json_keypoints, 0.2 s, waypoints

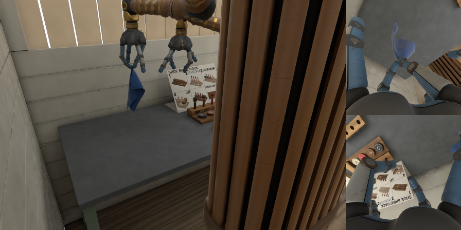R 703 -216 344, 10 0 -100, 95 28 10, 56, tips 0 -38 179, 146 0 157, 0 37 179, -146 0 158. L 757 23 378, 0 1 -100, -3 -100 -1, 1, tips 0 -5 177, 120 0 176, 2 -25 176, -116 0 177. Base. Camera -368 453 640, 78 -46 -42, -51 -86 -1
{"right": {"points": [690.8, -216.8, 462.9, 666.5, -227.2, 339.9, 738.8, -205.7, 347.2], "thumb": [0.0, -38.0, 178.7], "index": [146.1, -0.2, 157.4], "middle": [-0.1, 37.4, 178.8], "ring": [-146.1, 0.1, 157.5]}, "left": {"points": [756.9, 22.2, 497.6, 756.5, 13.0, 377.5, 757.2, 33.8, 377.7], "thumb": [0.0, -4.7, 176.8], "index": [120.2, -0.1, 175.7], "middle": [1.5, -25.0, 176.4], "ring": [-115.7, -0.3, 177.0]}, "base": [0.0, 0.0, 0.000]}

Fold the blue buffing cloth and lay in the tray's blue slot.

{"right": {"points": [690.2, -216.7, 478.9, 665.9, -227.2, 355.9, 738.3, -205.6, 363.1], "thumb": [0.0, -38.1, 178.6], "index": [146.3, -0.2, 157.0], "middle": [-0.1, 36.8, 179.0], "ring": [-145.5, 0.1, 157.0]}, "left": {"points": [756.4, 22.1, 512.8, 756.0, 13.3, 392.7, 756.7, 33.3, 392.9], "thumb": [0.0, -7.7, 174.5], "index": [120.3, -0.1, 175.7], "middle": [-0.4, -17.5, 172.9], "ring": [-116.5, -0.3, 177.1]}, "base": [0.2, 0.0, 0.000]}
